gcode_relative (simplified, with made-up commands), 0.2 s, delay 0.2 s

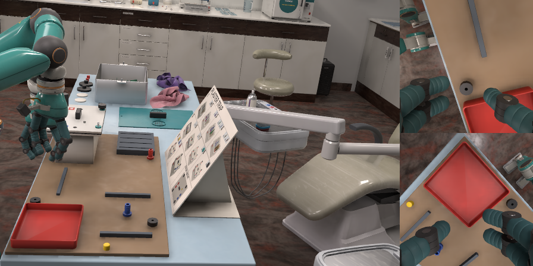R 393 -351 226, 0 0 -100, -75 66 0, 34, tips 0 -26 146, 12 25 147, -12 25 147. L 345 -193 140, -1 1 -100, 95 -32 -1, 35, tips 0 27 145, 12 -25 146, -12 -25 146. Base. Camera 571 -1431 720, 14 92 -37, 99 -11 10

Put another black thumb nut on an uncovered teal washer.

T1 G91 G1 X0.0 Y0.0 Z0.0 A0.0 B0.0 C0.0 S34.0
T2 G91 G1 X-3.0 Y-9.6 Z-35.6 A0.1 B0.3 C3.7 S35.1
